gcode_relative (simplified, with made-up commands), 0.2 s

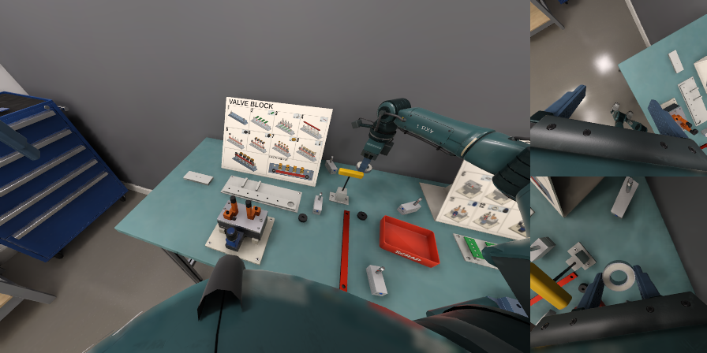R 523 -456 966, 0 -1 -100, 65 -76 1, 51. L 403 400 1209, 24 8 -97, 34 -94 0, 110. Base. Head -10 45. Camera 110 -14 1396, 70 -12 -71, -17 -98 0

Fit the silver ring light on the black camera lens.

T1 G91 G1 X1.8 Y33.5 Z37.1 A0.4 B0.3 C5.1 S41.5
